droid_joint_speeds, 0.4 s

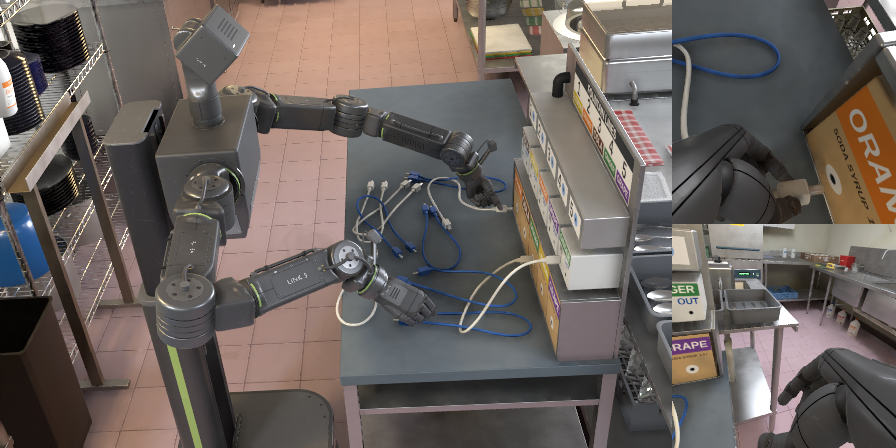R joints 85 94 -95 133 42 -50 109, 469 -335 211, 37 44 -82, 77 -64 0, 18, tips 12 18 105, 13 60 105, 6 37 62, -8 34 55, -18 33 50. L joints 67 32 -79 57 58 -57 145, 704 239 54, 57 -52 -64, 3 -77 64, 3, tips 10 -30 103, 13 -52 105, 5 -38 53, -9 -36 47, -18 -35 43. Torso joints 724. Base. Camera 411 -1484 1178, -6 83 -55, 100 2 -9

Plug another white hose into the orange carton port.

[0.00, 0.00, 0.00, 0.00, 0.00, 0.00, 0.00, 0.78, 0.000, 0.000, 0.000, 0.000, 0.000, 0.000, 0.000, 0.000, 0.000, 0.000, 0.000, 0.000, 0.000, 0.000, 0.000, 0.00, 0.00, 0.00, 0.00, 0.00, 0.00, 0.00, 1.00, 0.004, 0.001, 0.001, 0.000, 0.000, 0.000, 0.000, 0.000, 0.000, 0.000, 0.000, 0.000, 0.000, 0.000, 0.000, 0.000, 0.000, 0.000, 0.000]
